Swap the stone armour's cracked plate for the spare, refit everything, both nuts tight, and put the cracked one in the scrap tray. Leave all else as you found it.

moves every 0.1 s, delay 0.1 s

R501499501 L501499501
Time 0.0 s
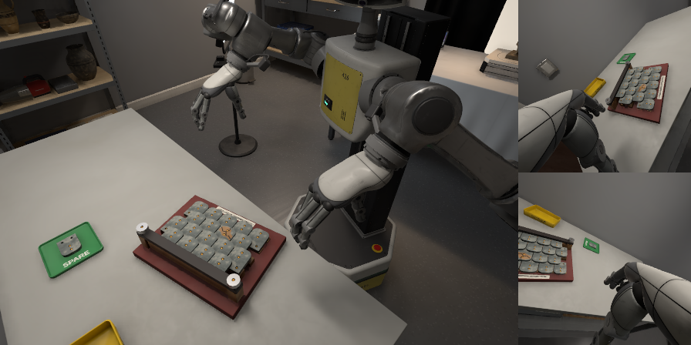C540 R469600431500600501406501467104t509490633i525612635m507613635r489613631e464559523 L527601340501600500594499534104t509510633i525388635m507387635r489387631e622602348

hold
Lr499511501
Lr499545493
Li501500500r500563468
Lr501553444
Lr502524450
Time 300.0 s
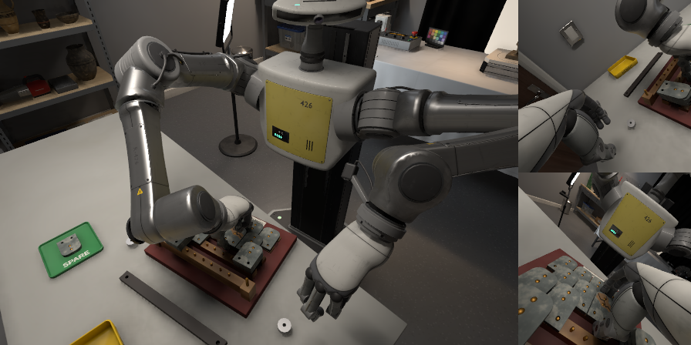C540 R478635363503600505552494585052t513518634i526586636m507586635r489545562e438554408 L522614313500600501578499562035t514475634i525424635m507423635r489457571e629554347

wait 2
R500499501t500507499
R500498501t500507499
R500497502t500507499
R500497502t500506499
Rt500507499
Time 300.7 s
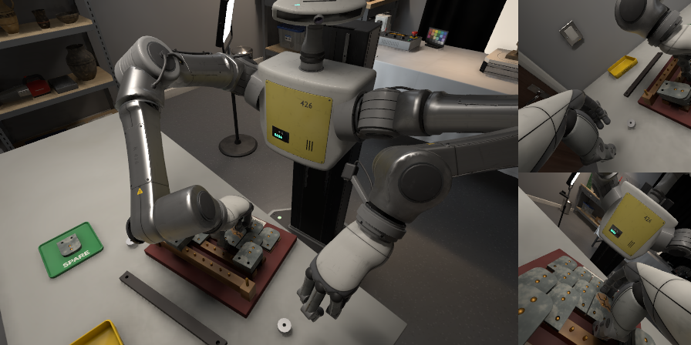C540 R478635363503600505552494585052t513518634i526586636m507586635r489545562e438553408 L522614313500600501578499562035t514475634i525424635m507423635r489457571e629554347

Rt500507499
Rt500507499
Rt500507499
Rt500507499
Rt500507499
Rt500507499
Rt500507499
Rt500507499
Rt500507500
Rt500507500
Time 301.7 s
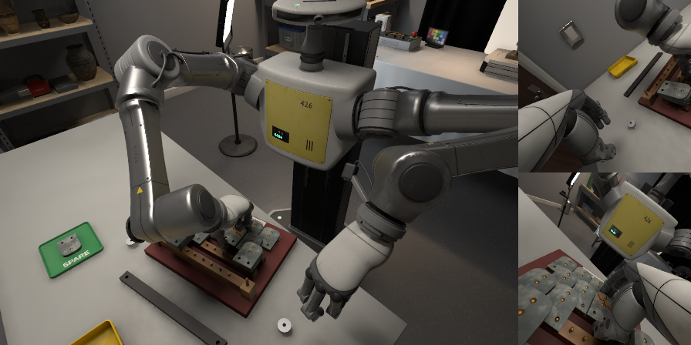C540 R478635363503600505552494585052t513518634i526586636m507586635r489545562e438553408 L522614313500600501578499562035t514475634i525424635m507423635r489457571e629554347

R500498501t500507499
R500497502t500507499
R500496502t500507499
R500496501t500507499
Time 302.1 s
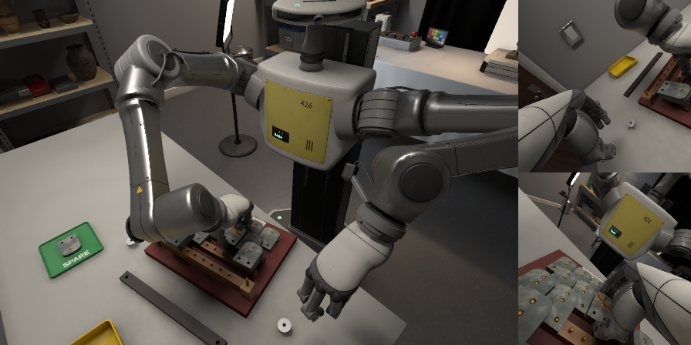C540 R478634363503600505552494585052t513518634i526586636m507586635r489545562e438553408 L522614313500600501578499562035t514475634i525424635m507423635r489457571e629554347

R500496501t500507499
R501496501t499507499
R500495501t499507499
R500495501t499507499
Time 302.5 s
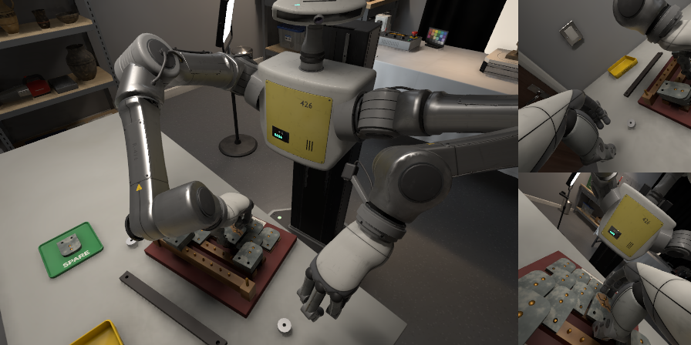C540 R478632363503600505552494585052t513518634i526586636m507586635r489545562e438552408 L522614313500600501578499562035t514475634i525424635m507423635r489457571e629554347

R500495502t499507499
R500495502t499507499
Rt499507499
Rt499507499
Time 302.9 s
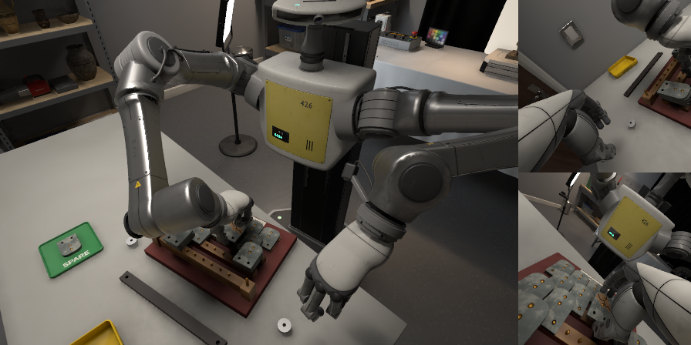C540 R478631363503600505552494585052t513518634i526586636m507586635r489545562e438552409 L522614313500600501578499562035t514475634i525424635m507423635r489457571e629554347

Rt499507499
Rt499507499
Rt499507499
Rt499507499
Rt499507499
Rt499507499
Rt499507499
Rt499507499
R499492501500499500500t499507499
R498483501500497500500t499507499
R497480500500492500500t499507499
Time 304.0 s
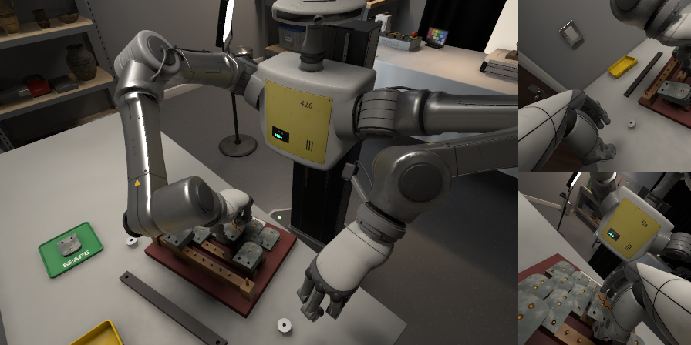C540 R478628363503600505551494586052t513518634i526586636m507586635r489545562e439550409 L522614313500600501578499562035t514475634i525424635m507423635r489457571e629554347

R495485499500487500500t499507500
R494492498500483500500t499507500
R493495497500482500500t499507499e516503491
R493496498500482501500t499507499
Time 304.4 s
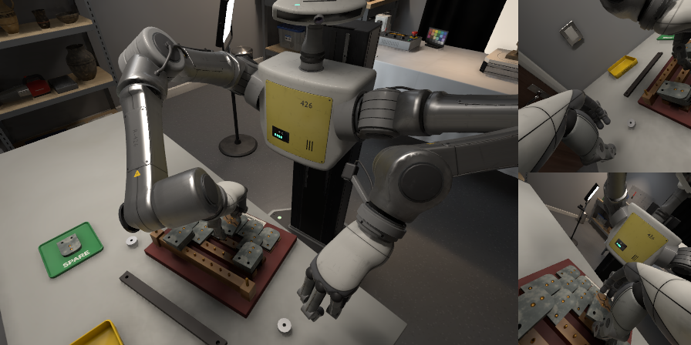C540 R475624361502600505531494595052t513518634i526586636m507586635r489545562e443550407 L522614313500600501578499562035t514475634i525424635m507423635r489457571e629554347

R494497499500482501500t499507499
R494497499500482501500t499507499
R494497498501483500500t499507499
R493497497501483500500t499507499
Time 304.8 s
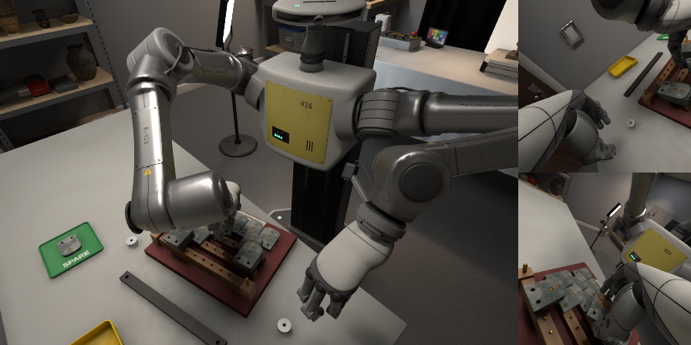C540 R472623360501600506506494600052t513518634i526586636m507586635r489545562e448550405 L522614313500600501578499562035t514475634i525424635m507423635r489457571e629554347

R493498498500482501500t499507499
R493497498500482501500t499507499
R493497498500482501500t499507499
R493498497500482500500t499507499
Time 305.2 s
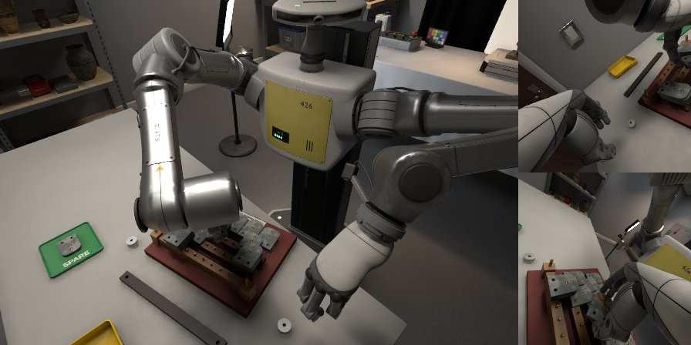C540 R469622358499600507480493598052t513518634i526586636m507586635r489545562e451549404 L522614313500600501578499562035t514475634i525424635m507423635r489457571e629554347

R493499496500482500500t499507499e510496498
R492498496500483501500t499507499e510495499
R493498496499483501500t499507499
R493498496499482500500t499507499
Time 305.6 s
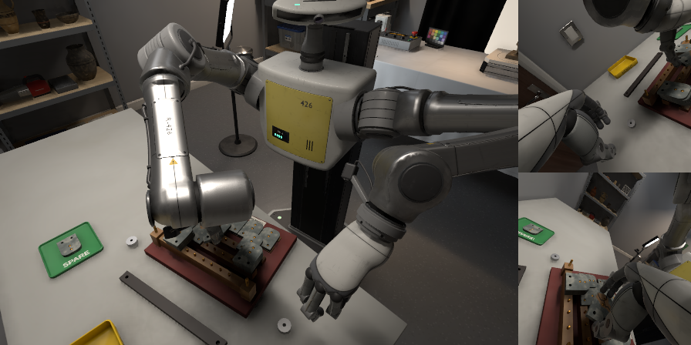C540 R466622355497600506456493590052t513518634i526586636m507586635r489545562e454547404 L522614313500600501578499562035t514475634i525424635m507423635r489457571e629554347

R492498495500482500500t499507499
R491498494500483501500t499507499
R492498493500483501500t499507499
R492499493500482500500t499507499
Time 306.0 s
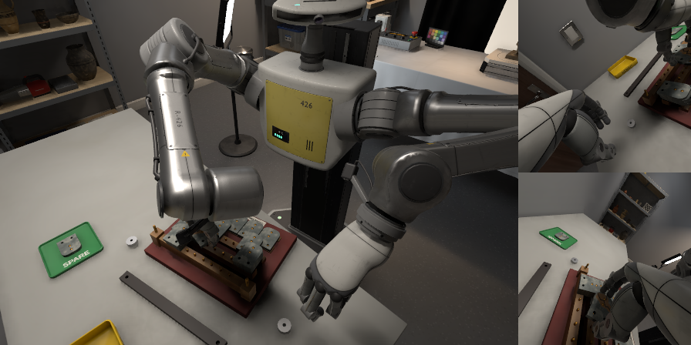C540 R463622352495600506435493576052t513518634i526586636m507586635r489545562e455545405 L522614313500600501578499562035t514475634i525424635m507423635r489457571e629554347

R492500492500482500500t499507499
R491500491499482500500t499507499
R490500490499482501500t499507499
R490500489500483501500t499507499
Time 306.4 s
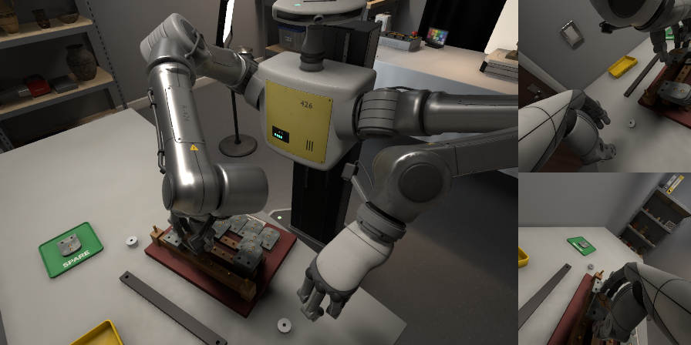C540 R459622347494600505418493556052t513518634i526586636m507586635r489545562e455543406 L522614313500600501578499562035t514475634i525424635m507423635r489457571e629554347

R490500488500483500500t499507499
R490500488500482500500t499507499
R490500489499482500500t499507499
R490500489499482500500t499507499e499497503
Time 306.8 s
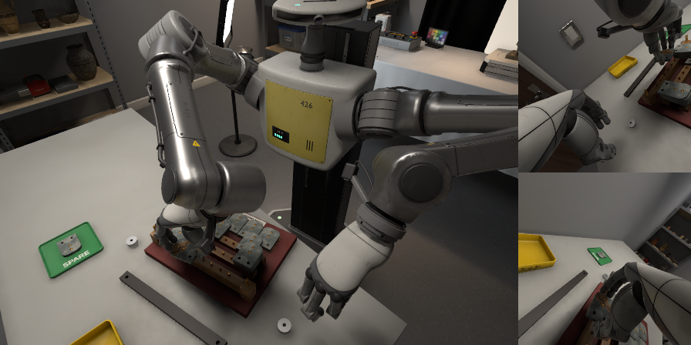C540 R455623341493600504406492534052t513518634i526586636m507586635r489545562e454542407 L522614313500600501578499562035t514475634i525424635m507423635r489457571e629554347

R490500488499483500500t499507499e498498502
R489500487500483500500t499507500
R488500486500482500500t499507500
R486501486499482500500t499507499
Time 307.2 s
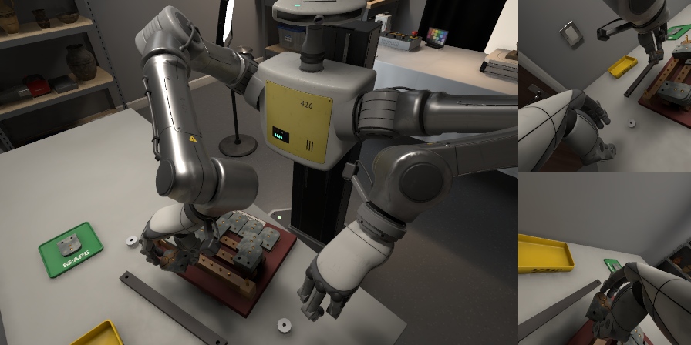C540 R451623335493600502401493509052t513517634i526586636m507586635r489545562e452541408 L522614313500600501578499562035t514475634i525424635m507423635r489457571e629554347

R486500485499482500500t499507499
R485501481499482500500t499507499
R483501477499483500500t499507499
R481502472499484500500t499507499
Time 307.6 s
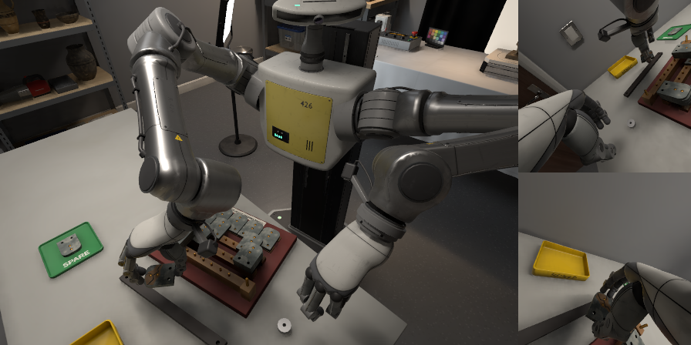C540 R445624327492600501402493483052t513518634i526586636m507586635r489545562e447543409 L522614313500600501578499562035t514475634i525424635m507423635r489457571e629554347

R480503468499484500500t499507499
R479504466499485500500t499507499
R478503466499486500500t499507499
R478503466499486500500t498507499
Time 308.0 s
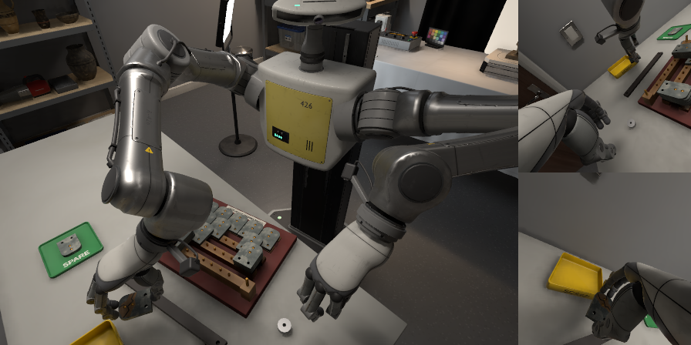C540 R436625312493600500408493463052t513518634i526586636m507586635r489545562e444551406 L522614313500600501578499562035t514475634i525424635m507423635r489457571e629554347

R479504465498485500500t498507499
R480505465498486500500t498507499
R480505465498486500500t498507499
R483510472499489500500t498507499
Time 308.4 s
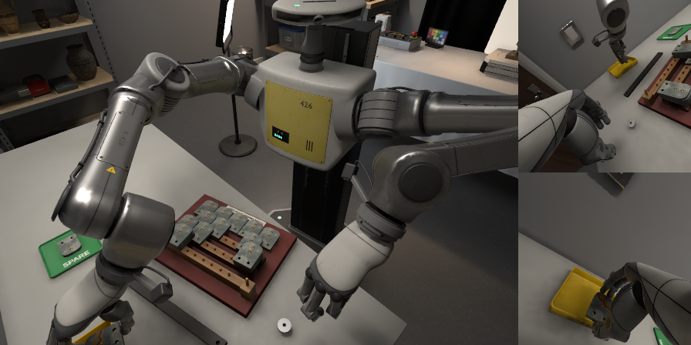C540 R428627297493600498417493444052t513518634i526586636m507586635r489545562e444564401 L522614313500600501578499562035t514475634i525424635m507423635r489457571e629554347

R486517481498492500500t498507499
R492515491498496500500t498507499
Rt498507499
R500500501t498507499
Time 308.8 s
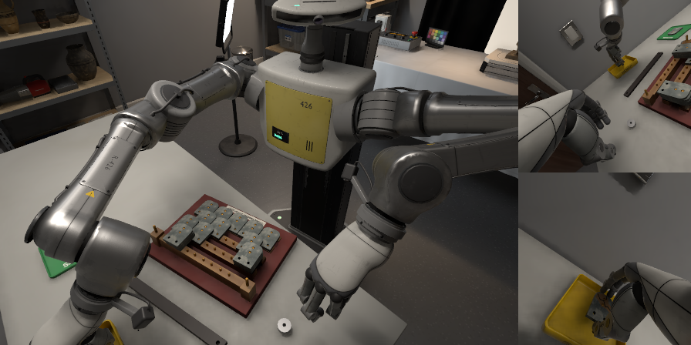C540 R424633291493600497422493438052t513518634i526586636m507586635r489545562e446573398 L522614313500600501578499562035t514475634i525424635m507423635r489457571e629554347

Rt498507499
Rt498507499
Rt498507499
Rt498507499
Rt498507499
Rt498507499
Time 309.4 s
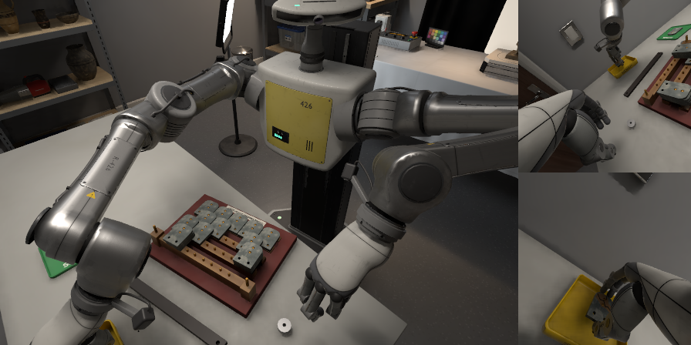C540 R424633291493600497421493439052t513518634i526586636m507586635r489545562e446574398 L522614313500600501578499562035t514475634i525424635m507423635r489457571e629554347

Rt498507499
Rt498507499
R501502503t498507499
R501508503t498507499
R500512503t498507499
R500513503t498507499
R500511503t498507499
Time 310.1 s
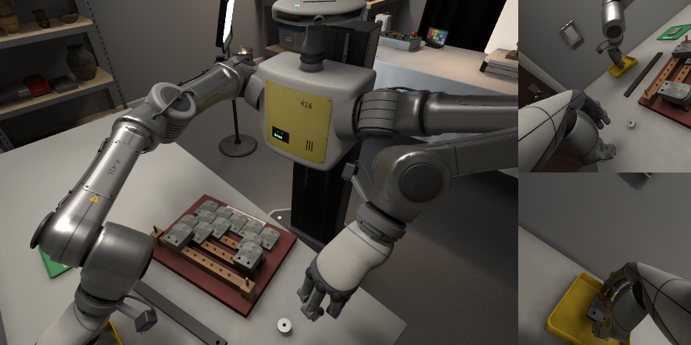C540 R425637291493600497421493439052t513518634i526586636m507586635r489545562e445575398 L522614313500600501578499562035t514475634i525424635m507423635r489457571e629554347

R500507503t498507499
R500504502t498507499
R499502502t498507499
Rt498507499
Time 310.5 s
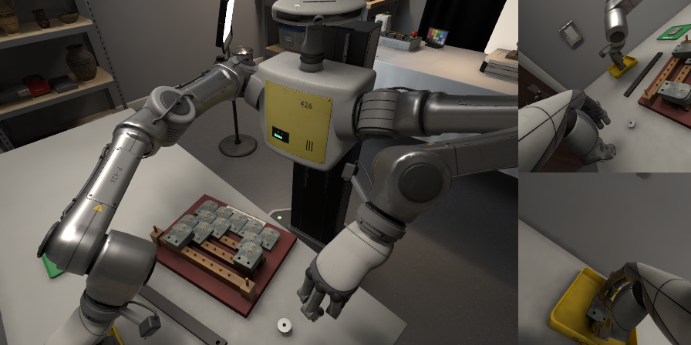C540 R425640292493600497421493439052t513518634i526586636m507586635r489545562e445577398 L522614313500600501578499562035t514475634i525424635m507423635r489457571e629554347

Rt498507499
R500499503t498507499
Rt498507499
Rt498506499
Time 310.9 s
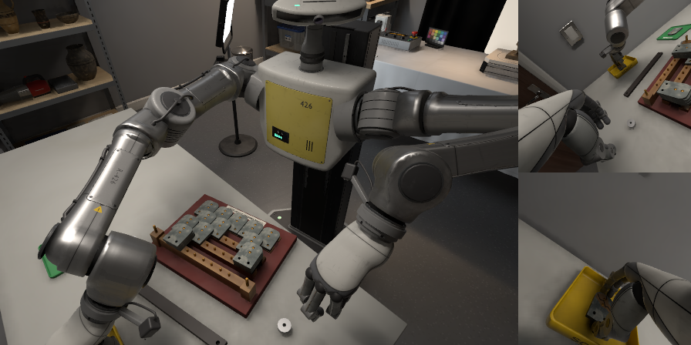C540 R424640292493600497421493439052t513518634i526586636m507586635r489545562e445577398 L522614313500600501578499562035t514475634i525424635m507423635r489457571e629554347

Rt499503500i500498500m500499500
Rt500501500i500501500m500501500
Rt500499500
Ri500501500m500501500
Rt499496500i500502500m500502500r500499502
Rr500499505
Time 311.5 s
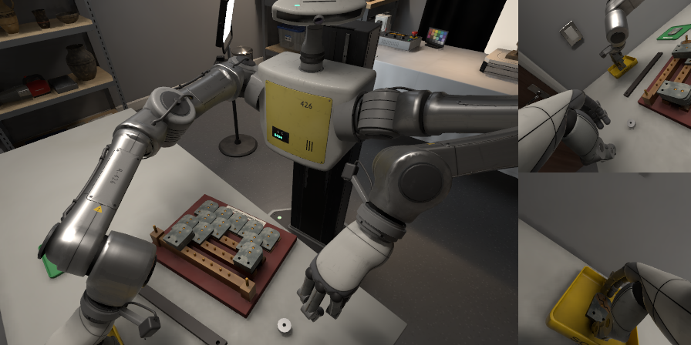C540 R424640292493600497421493439054t513517634i526587636m507587635r489545562e445577398 L522614313500600501578499562035t514475634i525424635m507423635r489457571e629554347

Rm500501500r500499505
Rt500498500
Rt500498500
hold
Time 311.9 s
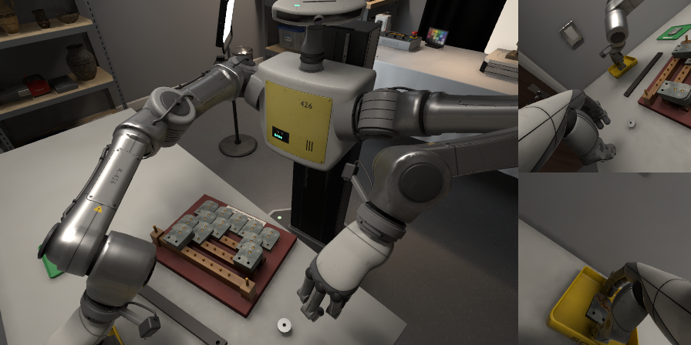C540 R424640292493600497421493439059t512513634i526588636m507589635r489544567e445577398 L522614313500600501578499562035t514475634i525424635m507423635r489457571e629554347

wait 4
R501499503
hold
hold
R500497502
R500486502
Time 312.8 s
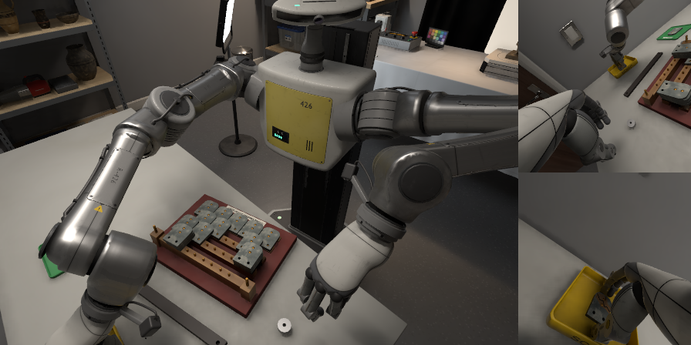C540 R424640292493600497421493439060t512513634i526588636m507589635r489544567e445576398 L522614313500600501578499562035t514475634i525424635m507423635r489457571e629554347

R499474504t500501500r500500501
R496469510500504500500t500501500r501499502
R493472518500508500500r501499503
R487480527500513499500
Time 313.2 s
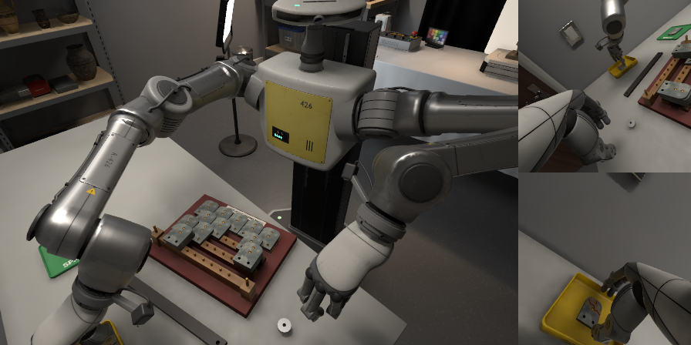C540 R423630295493600497418492443059t512513634i526589636m507589635r489543569e443568400 L522614313500600501578499562035t514475634i525424635m507423635r489457571e629554347

R483489534501517499500r500500502
R481495537501519499500
R481497537501519499500t500499500e490484511
R482498538501519499500e491486511
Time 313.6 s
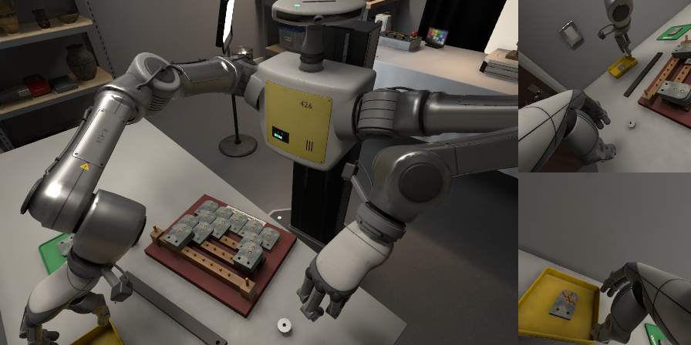C540 R415627309494600498407494465059t512513634i526589636m507589635r489543571e437559406 L522614313500600501578499562035t514475634i525424635m507423635r489457571e629554347

R482499538501519499500i500501500m500501500e490489511
R481500538501520498500
R480499537501520498500t500499500
R481500537501519499500
